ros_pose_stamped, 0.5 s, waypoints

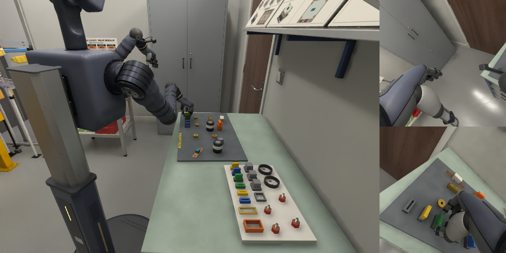R 635 -175 42, 0 -1 -100, 40 -92 1, 13, tips 15 25 124, 16 64 125, 7 43 68, -10 41 60, -21 40 54. L 615 70 340, 0 0 -100, -100 0 0, 96, tips 15 12 123, 21 -106 124, 4 -106 125, -13 -107 122, -28 -104 102. Base. Camera -479 -664 572, 82 35 -45, 39 -92 0
right_pose: {position: {x: 0.6355, y: -0.1746, z: 0.0420}, orientation: {x: 0.979, y: 0.205, z: -0.001, w: 0.003}}
right_gripper: {position: 0.0132}
right_thumb: {thumb_x: 0.0149, thumb_y: 0.0253, thumb_z: 0.1240}
right_index: {index_x: 0.0157, index_y: 0.0638, index_z: 0.1253}
right_middle: {middle_x: 0.0067, middle_y: 0.0433, middle_z: 0.0677}
right_ring: {ring_x: -0.0099, ring_y: 0.0406, ring_z: 0.0603}
right_little: {little_x: -0.0211, little_y: 0.0401, little_z: 0.0543}
left_pose: {position: {x: 0.6154, y: 0.0699, z: 0.3397}, orientation: {x: 0.707, y: -0.707, z: 0.000, w: 0.000}}
left_gripper: {position: 0.0960}
left_thumb: {thumb_x: 0.0150, thumb_y: 0.0120, thumb_z: 0.1231}
left_index: {index_x: 0.0211, index_y: -0.1056, index_z: 0.1242}
left_middle: {middle_x: 0.0040, middle_y: -0.1062, middle_z: 0.1253}
left_ring: {ring_x: -0.0126, ring_y: -0.1069, ring_z: 0.1215}
left_little: {little_x: -0.0281, little_y: -0.1044, little_z: 0.1022}
base: {forward: 0.0000, left: 0.0000, turn_left: 0.000}

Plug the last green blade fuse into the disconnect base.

right_pose: {position: {x: 0.6348, y: -0.1745, z: 0.0760}, orientation: {x: 0.978, y: 0.210, z: -0.001, w: 0.003}}
right_gripper: {position: 0.0000}
right_thumb: {thumb_x: 0.0162, thumb_y: 0.0430, thumb_z: 0.1191}
right_index: {index_x: 0.0182, index_y: 0.0469, index_z: 0.1194}
right_middle: {middle_x: 0.0067, middle_y: 0.0434, middle_z: 0.0632}
right_ring: {ring_x: -0.0099, ring_y: 0.0417, ring_z: 0.0570}
right_little: {little_x: -0.0214, little_y: 0.0412, little_z: 0.0513}
left_pose: {position: {x: 0.6158, y: 0.0694, z: 0.3400}, orientation: {x: 0.707, y: -0.707, z: 0.000, w: 0.000}}
base: {forward: 0.0000, left: -0.0001, turn_left: -0.001}
